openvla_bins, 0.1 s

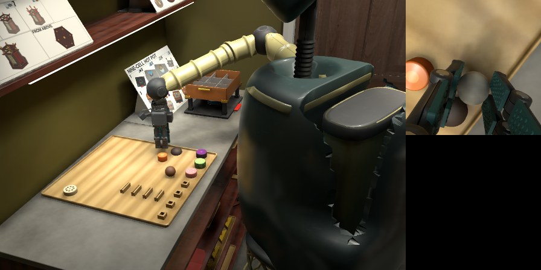R -165 26 1606, 3 88 47, 10 -47 87, 34. Base. Camera 828, -3 -88 -47

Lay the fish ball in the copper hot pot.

132 113 134 128 131 130 70 128 128 128
